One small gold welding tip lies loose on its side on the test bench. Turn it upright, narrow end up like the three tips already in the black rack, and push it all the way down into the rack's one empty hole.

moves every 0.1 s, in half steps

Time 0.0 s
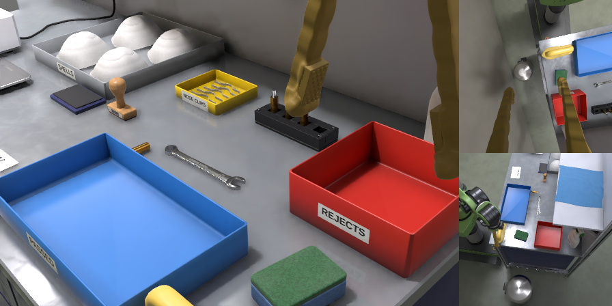C531 R520544325500600500432500573096e380452302

R498498499
R498500506
R498502518501500498496
R495506533
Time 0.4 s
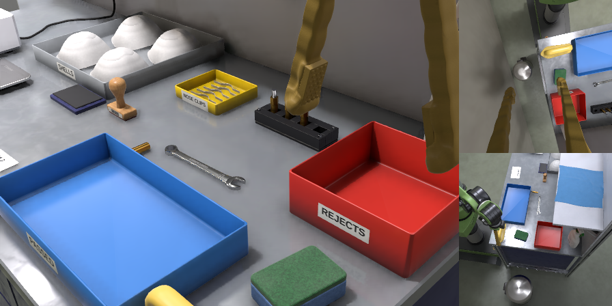C531 R520544328500600500432500573092e380452301

R493510546502500497495
R491516562505500496500
R490520575505500496496
R491524584505500496500
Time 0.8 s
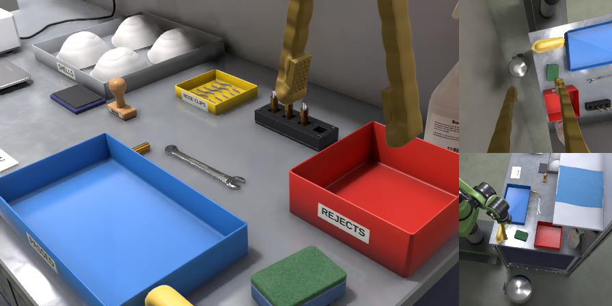C531 R519548343503600502432501573084e381452301

R492524589505500496495
R489524587506500495500
R483522585508500496496
R478522582508500496500
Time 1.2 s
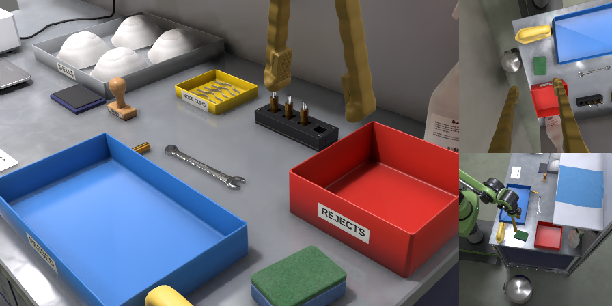C531 R516554361506600505432501574076e383452301

R478526577508500496497
R474526577
R473526578505500496496
R467526579506500495500
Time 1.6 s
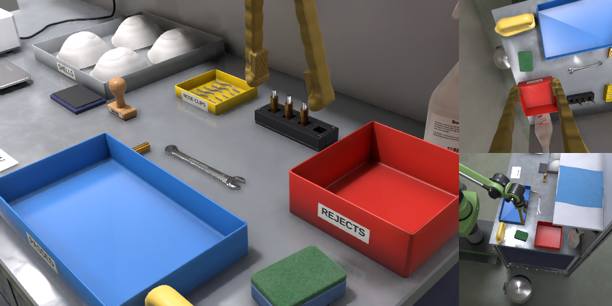C531 R511560379510599507432501574070e386452302

R464528577508500496497
R462528573508500496500
R461530570507500497497
R455528569505500496500
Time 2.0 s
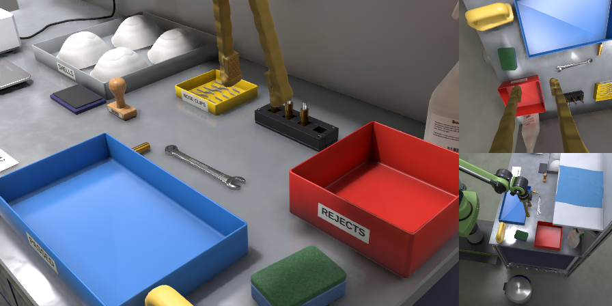C531 R502567394513599511432501574064e388452303

R454528570505500496497
R452526574507498497500
R455528573507498497500
R458528565505500496500
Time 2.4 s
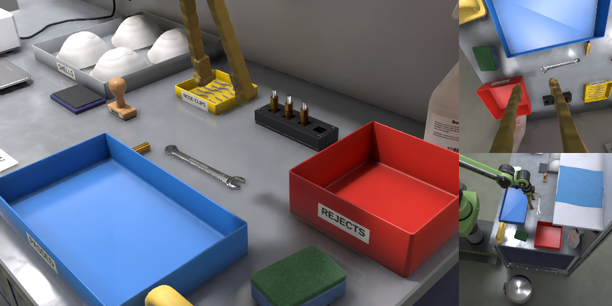C531 R493573410516598514432501573061e390452306

R463524554505500496497
R469516542
R478512531504500501500
R488506518
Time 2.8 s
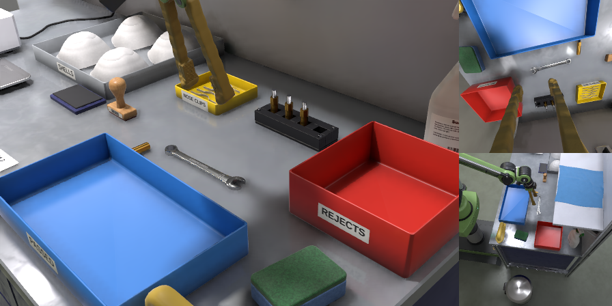C531 R487578419518597516432500574058e392452309

hold
R497498498
hold
hold
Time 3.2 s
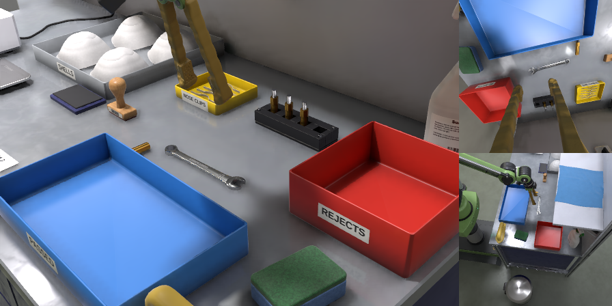C531 R487578419517597516432500574058e392452309

hold
hold
R497494498
hold
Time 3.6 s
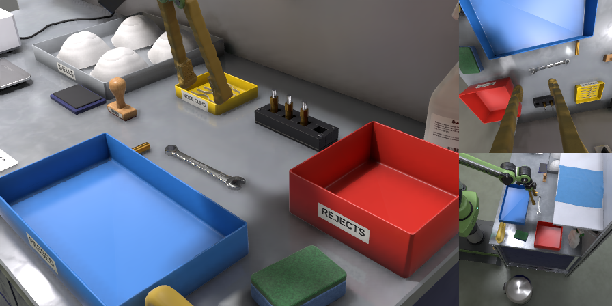C531 R487577419517597516432500574058e392452309

hold
hold
R491502506501500498497
R483506515501500498495
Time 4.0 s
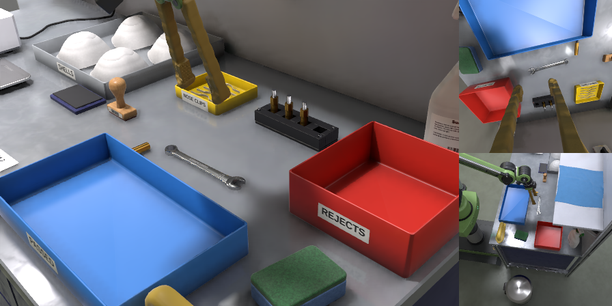C531 R486578420518597517432500574058e392452309

R473510525501500498500
R466514532501500498500
R456520540502500497496
R451526546504498498492
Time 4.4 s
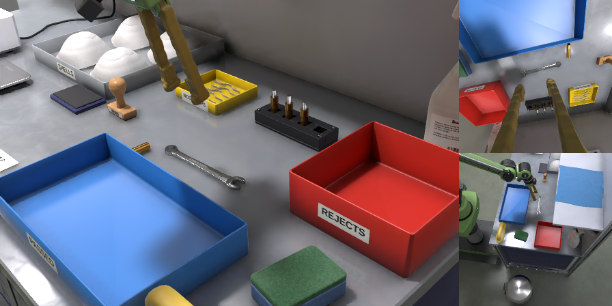C531 R478582427520596518432501574048e393452311

R446528550504498498500
R443528548504500498496
R439528543
R438530540503500499500
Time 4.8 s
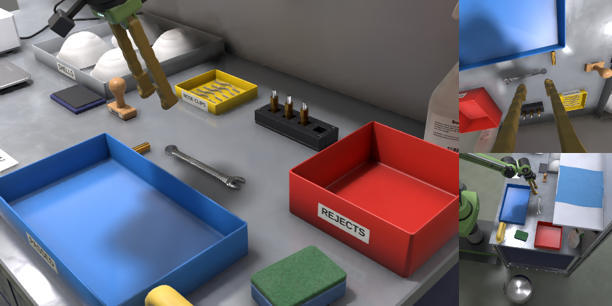C531 R466589437522596519432500574042e395453317

R438530537
R437528535503500499496
R443524526
R449520521
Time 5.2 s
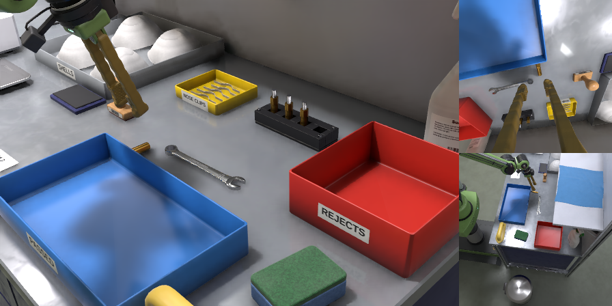C531 R454595444523595520432500574038e395454322

R461512514502498501500
R472508510
R484502501
R494500501500500500500
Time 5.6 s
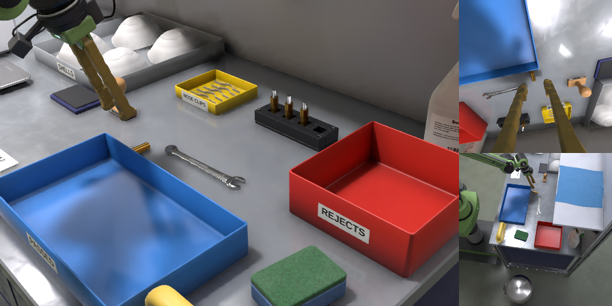C531 R449597446523595521432500573038e395454325

hold
hold
R499502497500500500497
R501508496500500500496
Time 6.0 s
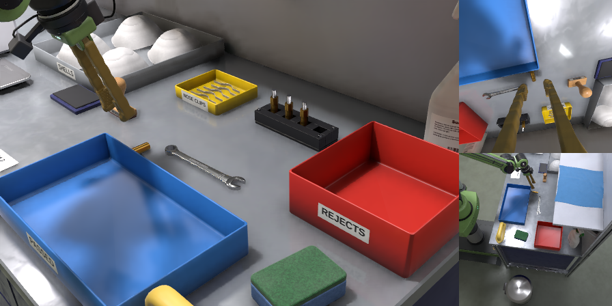C531 R449598446523595521432500573034e395454325

R504514498
R507520497500500500497
R506528495
R506532495
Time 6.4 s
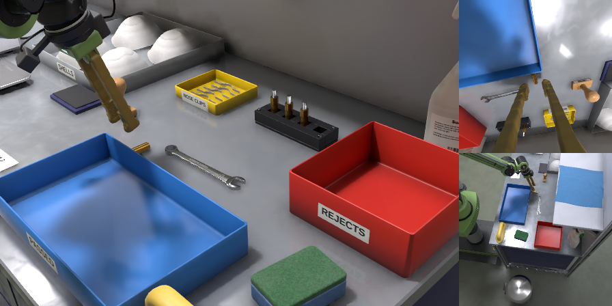C531 R451603445523595521432500573031e396455328

R502534497
R501534498
R499530497
R499522497
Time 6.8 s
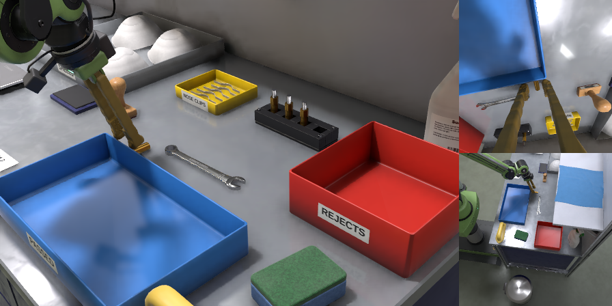C531 R451611445523595521432500573031e399456334

R498516499
R498512499
hold
R498500499
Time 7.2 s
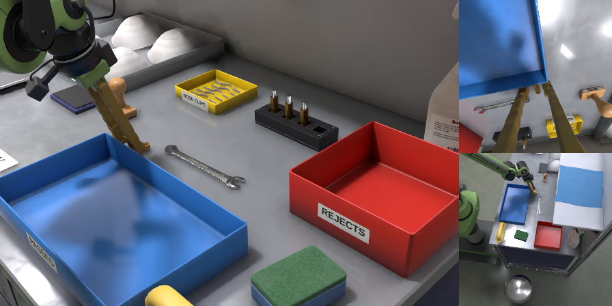C531 R451613445523595521432500573031e400457337

hold
hold
hold
R498500499
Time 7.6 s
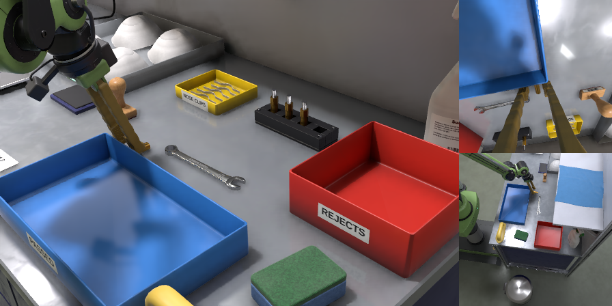C531 R451613445523595521432500573031e400457337

R499504502
R499508502
R499508502
R497506501
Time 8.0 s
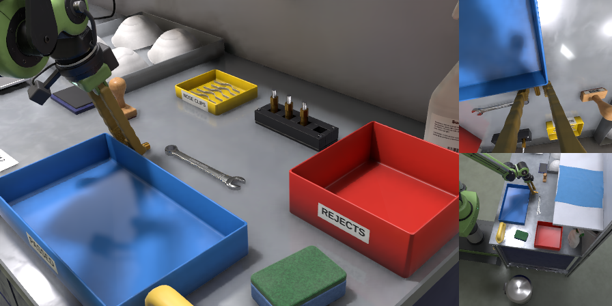C531 R452615446523595521432500573031e401458339

R497504501
hold
R500500500
R500502500
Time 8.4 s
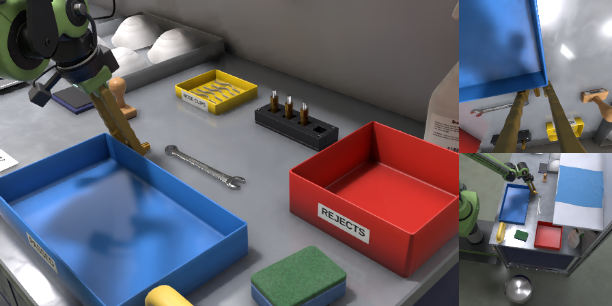C531 R452616446523595521432500573031e401458340

hold
R498500499
R498500499
R500502500
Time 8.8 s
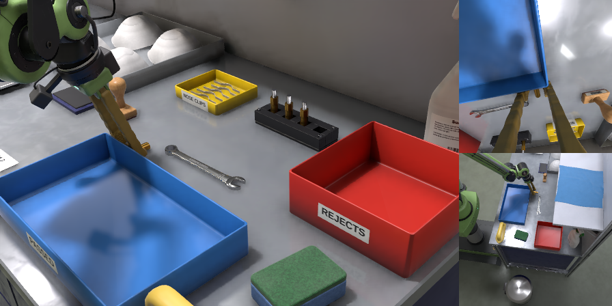C531 R452617446523595521432500573031e401458341

R500502500
R498502499
hold
R497502501
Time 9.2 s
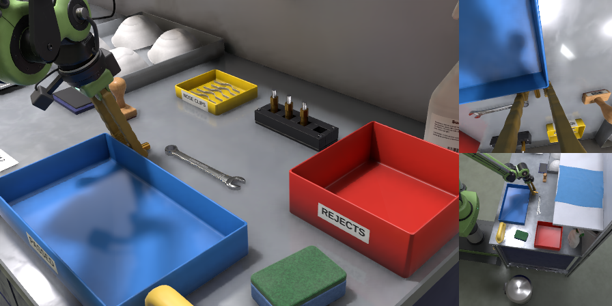C531 R452617446523595521432500573031e401459341

R498498499500500500497
hold
hold
R498498499500500500508
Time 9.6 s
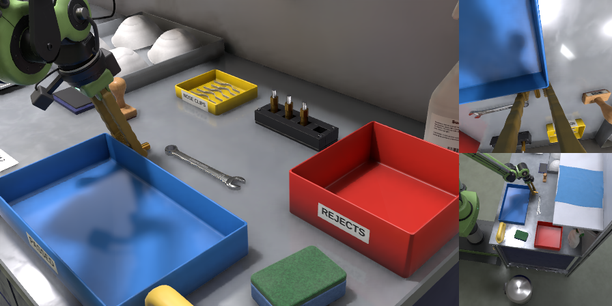C531 R452617446523595521432500573028e401459341

hold
hold
R497498501500500500490
R497498501500500500490
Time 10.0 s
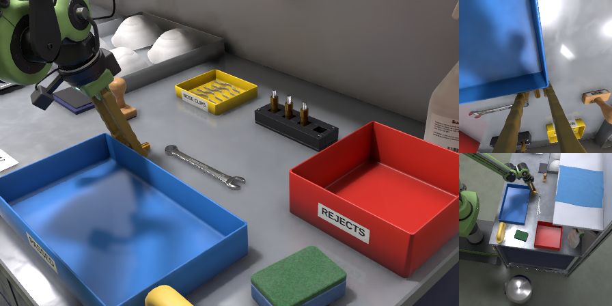C531 R452617446523595521432500573028e401459341

R498496499500500500493
hold
hold
hold
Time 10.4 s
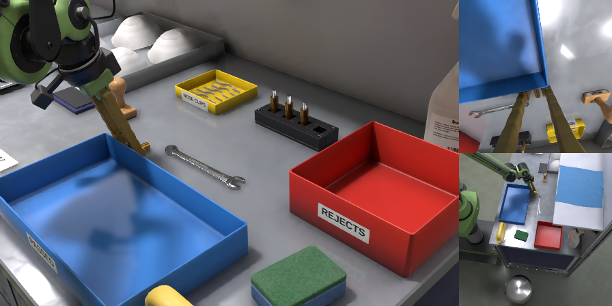C531 R452617446522595521432500573022e401459341

R498498499500500500478
hold
hold
hold
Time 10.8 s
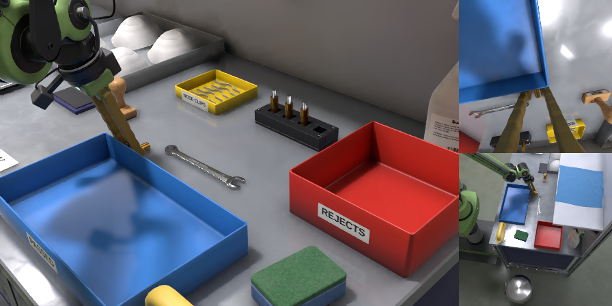C531 R452617446522595521432500573014e401459341

hold
hold
hold
hold
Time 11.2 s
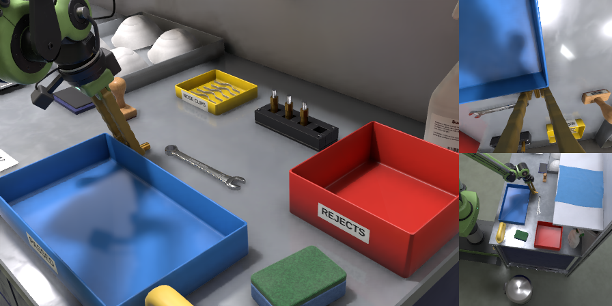C531 R452617446522595521432500573013e401459341

hold
hold
hold
hold
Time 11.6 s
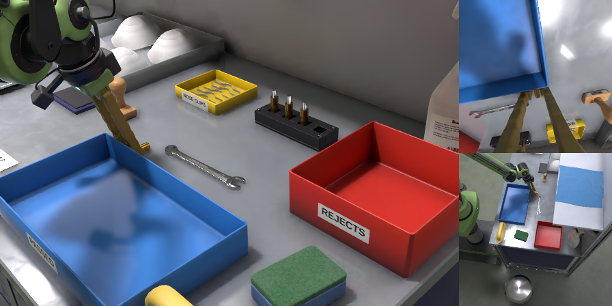C531 R452617446522595521432500573013e401459341

R497492501
R499486502
R501478503
R502472504
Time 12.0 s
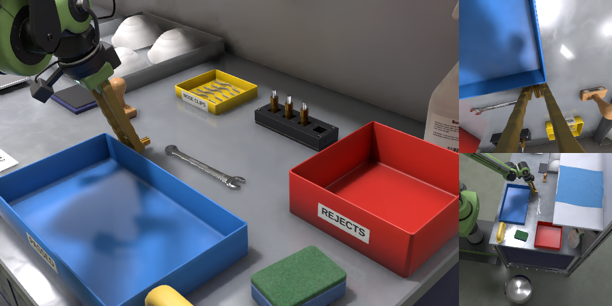C531 R452614447522595521432500573013e401458340

R504464505
R505458503
R508456503
R511458502
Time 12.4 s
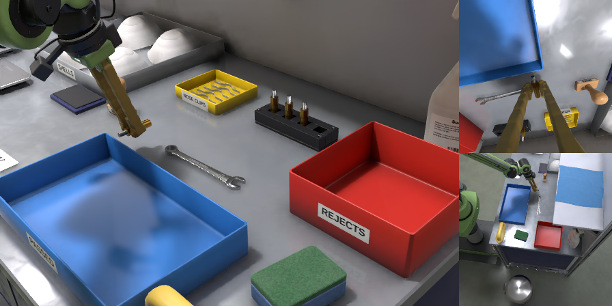C531 R454606448522595521432500573013e399456334

R511462502501500498500
R511468502
R508476503
R506484502
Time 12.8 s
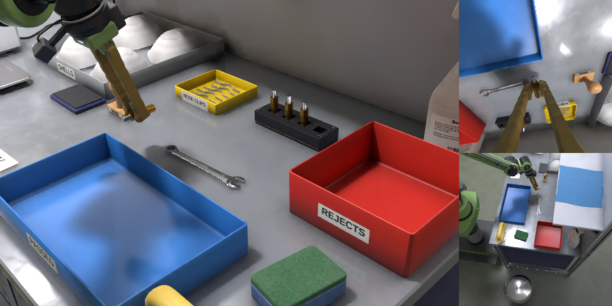C531 R456600449522595521432500573013e398455330

R503490499
hold
hold
hold
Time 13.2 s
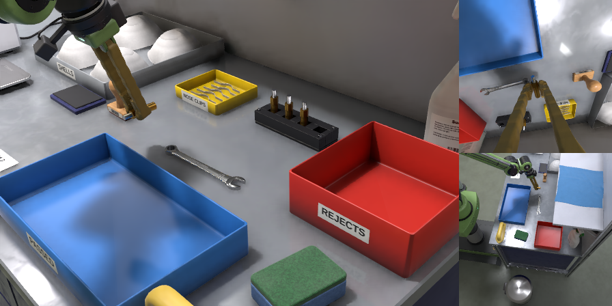C531 R457599448523595521432500573013e398455330

R498496499502504501500
R501492498506508502500
R507490497509512504500
R509486497511516505500
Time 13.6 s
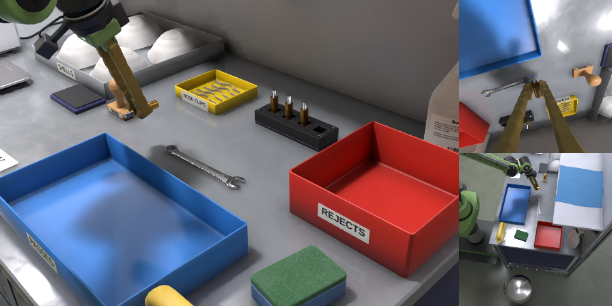C531 R458598448522595524437495578013e398455328

R512484496514522507500
R516482494517526507500
R522482493519526508500
R522484496519526508500
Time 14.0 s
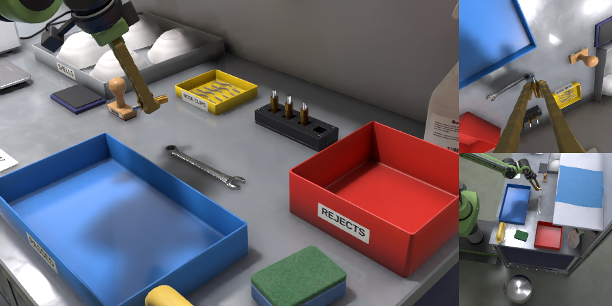C531 R462595448521593531453481586013e397454324

R522486493519526508500
R522486493519526508500
R523484494518526510500
R525486495518528510500
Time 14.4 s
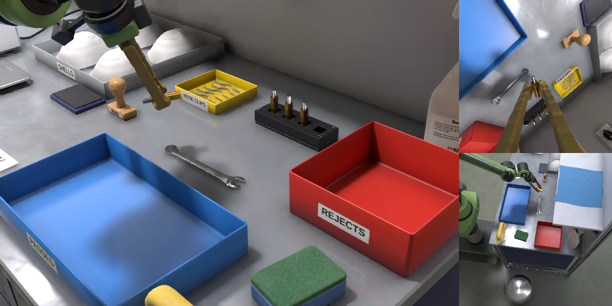C531 R467593447521590539472467590013e397453321

R527486496518528510500
R528486495519526511500
R529488493518526512500
R530488492518526512500
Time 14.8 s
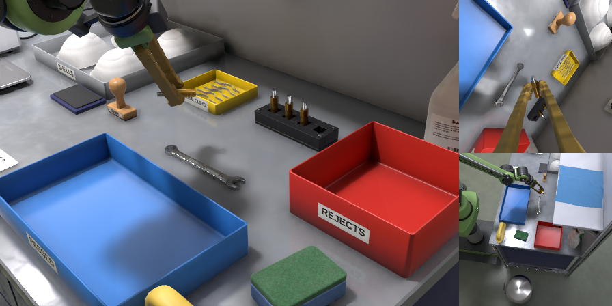C531 R474591446522586546494454588013e397453319

R531490494518526510500
R531490494518526510500
R529490496518526512500
R531490494520526514500
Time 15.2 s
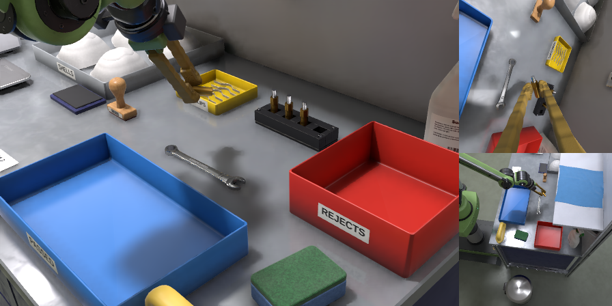C531 R480589445524581553515443581013e398453318

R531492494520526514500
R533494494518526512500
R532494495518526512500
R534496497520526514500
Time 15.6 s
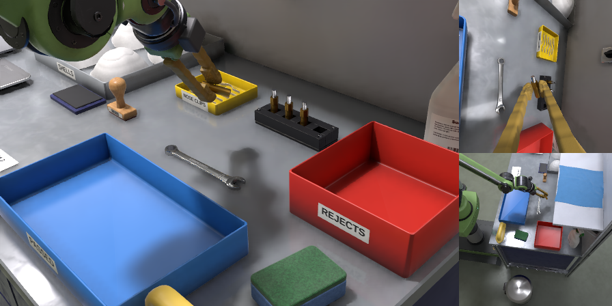C531 R488588444526576559536435567013e400453319

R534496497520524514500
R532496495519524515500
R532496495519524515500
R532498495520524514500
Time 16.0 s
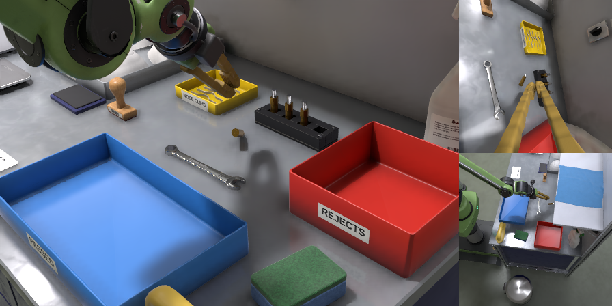C531 R495588444529570565554432550000e403454321

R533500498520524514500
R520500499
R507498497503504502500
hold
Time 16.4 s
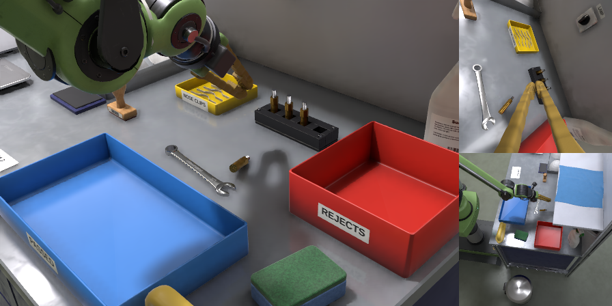C531 R499589444531567567561432540000e406455322

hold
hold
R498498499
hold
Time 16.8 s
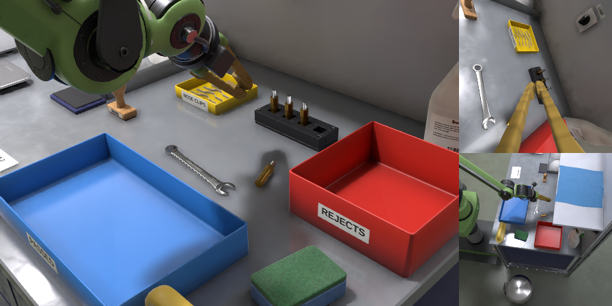C531 R499589444531567567561432540000e406455322

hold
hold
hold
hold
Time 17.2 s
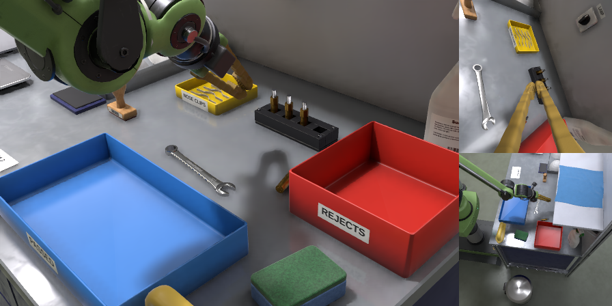C531 R499589444531567567561432540000e406455322

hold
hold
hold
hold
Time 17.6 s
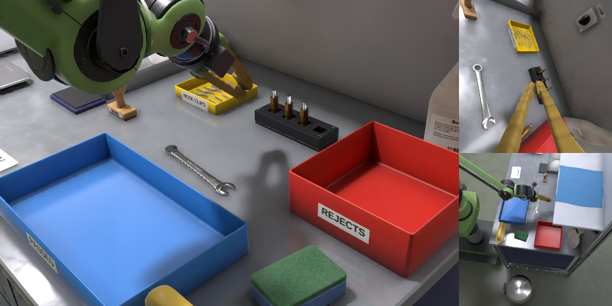C531 R499589444531567567561432540000e406455322

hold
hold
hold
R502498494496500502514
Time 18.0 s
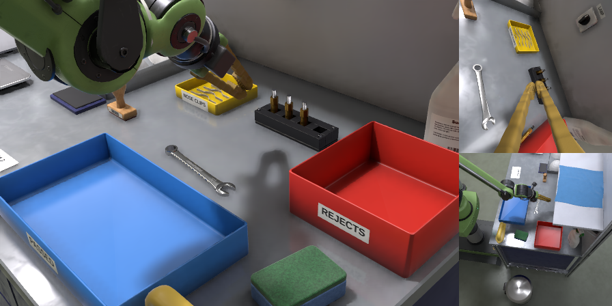C531 R499589444531568567561432540000e406455322

R505500489493500503510
R510504482488498504500
R514506480484498506516
R520508475479498510500
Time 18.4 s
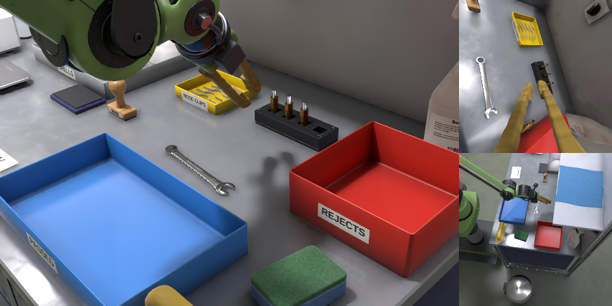C531 R502590440527575560563439547011e406455322

R523510470476496510520
R524512468474496509500
R523512470473496511520
R523514470473496511500
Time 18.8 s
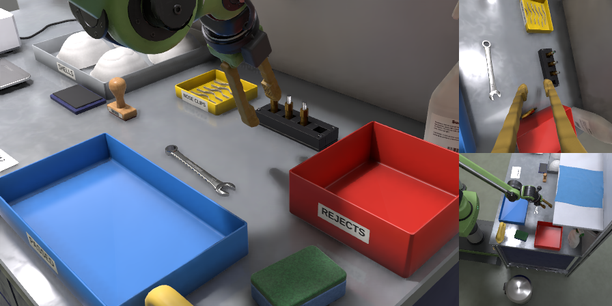C531 R507593434519587546566454560040e410456324

R523516470473498511513
R519518472472498510500
R520520475474496509513
R520522475477496509500
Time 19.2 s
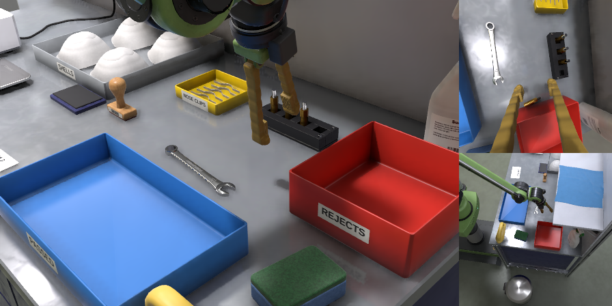C531 R512598428512595529567471568057e416458329

R518524474478498507511
R517526475478498507500
R514526476480498508510
R513528477480498508500
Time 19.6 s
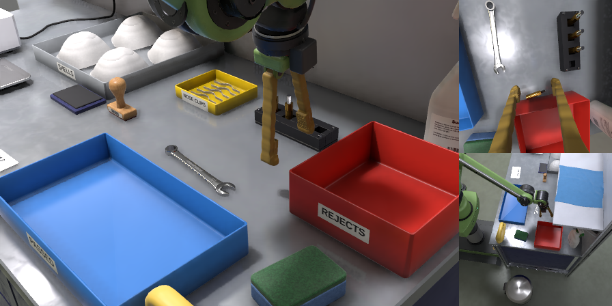C531 R515604423506599515567485573072e423461334

R512528479480498508508
R511526484481498506500
R510522485484498506504
R507516490489498505500
